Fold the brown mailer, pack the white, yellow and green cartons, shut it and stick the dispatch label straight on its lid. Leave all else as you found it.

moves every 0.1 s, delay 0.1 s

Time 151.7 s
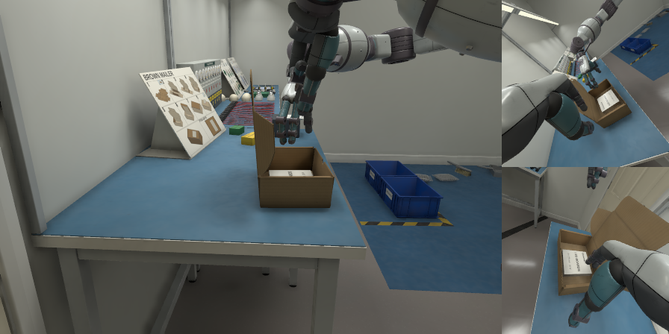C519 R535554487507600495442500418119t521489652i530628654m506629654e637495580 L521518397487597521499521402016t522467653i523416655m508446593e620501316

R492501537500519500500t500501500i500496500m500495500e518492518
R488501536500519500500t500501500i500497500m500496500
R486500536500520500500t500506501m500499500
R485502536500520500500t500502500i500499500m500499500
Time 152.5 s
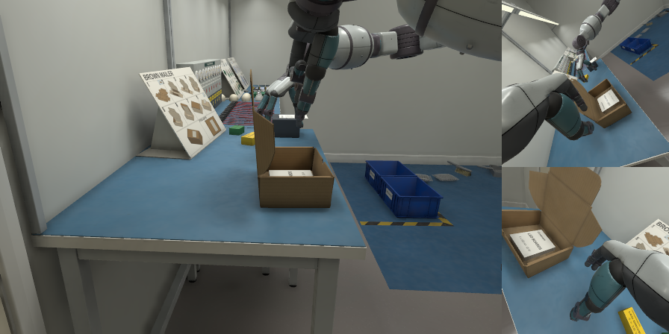C519 R525555517504600491408501462102t522497654i530618655m506619655e647491588 L521518397487597521499521402016t522467653i523416655m508446593e620501316

R485501537500519500500t500507501i500496501m500498500
R484501536500520500500t500500499i500499500m500499500
R484501536501520501500t500502500i500497500m500495500
R485501535501520501500t500502499m500495500
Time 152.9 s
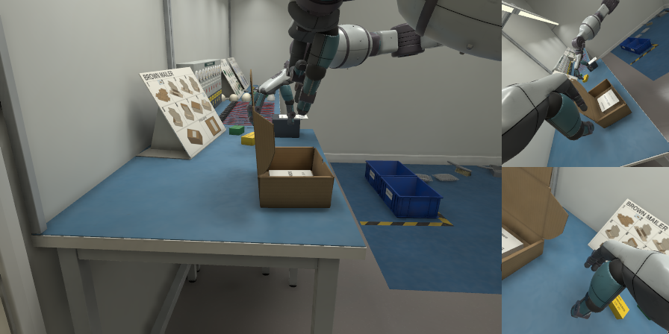C519 R518555531502599490401501489095t522501654i530615655m506617655e648491590 L521518397487597521499521402016t522467653i523416655m508446593e620501316

R485501536501520500500t500504500i500497500m500495500e498497499
R485502536501520500500t500504500m500496500e495497497
R484501536501520500500t500505500i500497500m500495500e494497496
R484501535501520500500
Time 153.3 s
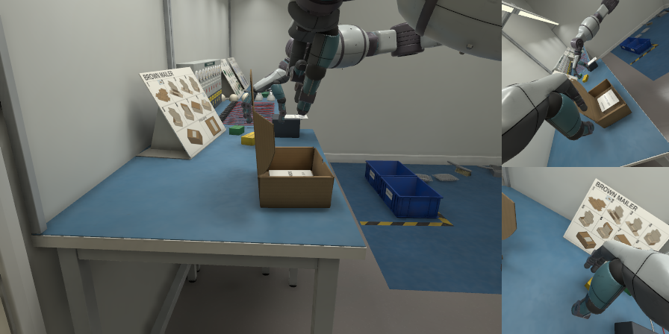C519 R512556546499600490401501517087t522504653i530612655m506611655e646490589 L521518397487597521499521402016t522467653i523416655m508446593e620501316

R484500536501520500500t500504500i500497500m500496500
R484501535501519500500t500504500i500497500m500497500
R486501533501518501500
R491501521501512501500i500497500
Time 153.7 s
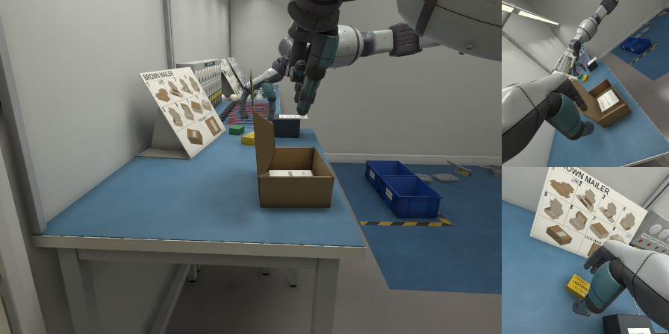C519 R506556561497600491410501543077t522510653i530609655m506606655e643491586 L521518397487597521499521402016t522467653i523416655m508446593e620501316

hold
R499500500501501500500t500502500i500500499m500499500
Rt500507500i500498500m500497500
Rt499500500m500499500
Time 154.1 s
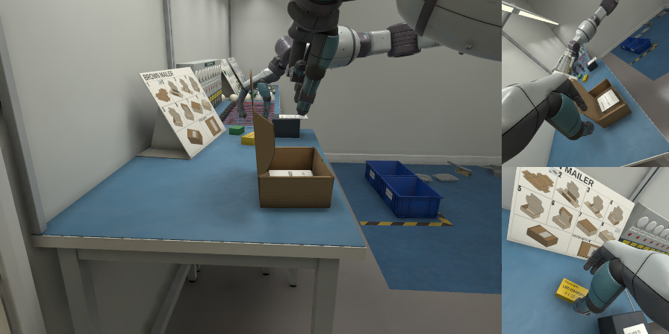C519 R504556565496600492413500550074t522512653i530607655m506605655e642491585 L521518397487597521499521402016t522467653i523416655m508446593e620501316

R500510498t500498500m500501500
R499527495e496508495
R498540494t500498500m500501500e494513492
R498540495500501500500e495514492
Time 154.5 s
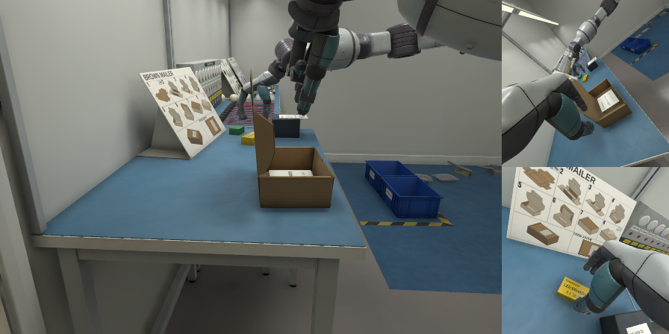C519 R504563563496600492413501550073t521512653i530605655m506605655e641494583 L521518397487597521499521402016t522467653i523416655m508446593e620501316

R499533498
R501527499
R500517501
R501509501
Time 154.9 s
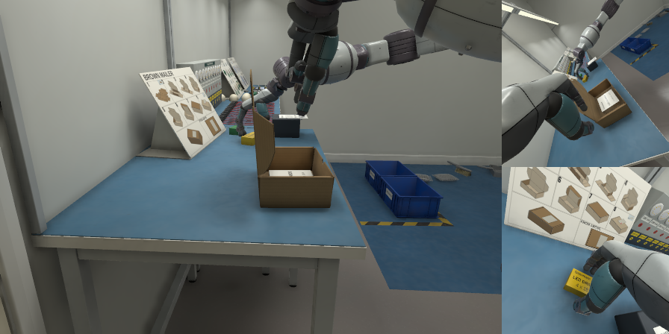C519 R503575562496600492414501550074t521511653i530605655m506605655e640499581 L521518397487597521499521402016t522467653i523416655m508446593e620501316

hold
hold
Rt500503500i500498500m500496500
Rt500505500i500496500m500495500
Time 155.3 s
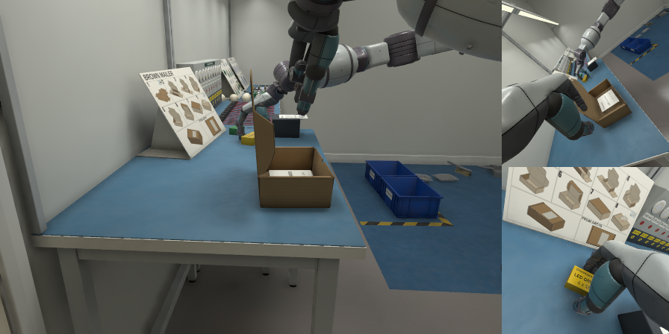C519 R503576562496600492414501550073t521511653i530604655m506605655e640499581 L521518397487597521499521402016t522467653i523416655m508446593e620501316

Rm500495500
Rt500504500i500496500m500496500
Rt500502500i500499500m500499500
Rt500509499i500495499m500497499
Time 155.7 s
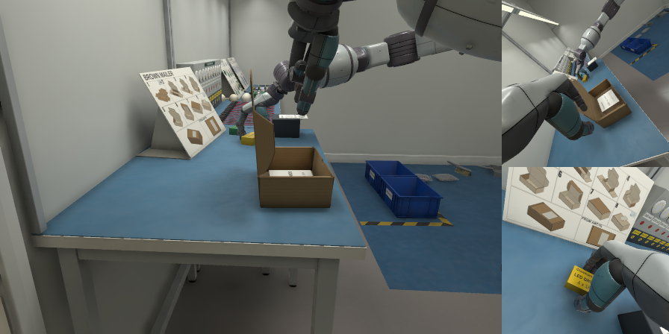C519 R503576562496600492414501550063t522517653i529600655m506599655e640499581 L521518397487597521499521402016t522467653i523416655m508446593e620501316

Rt500501500i500498500m500499500
Rt500504500i500496500m500497500
Rt500499500i500499500m500499500
Rt500504500i500496500m500496500
Rt500504500i500495500m500495500
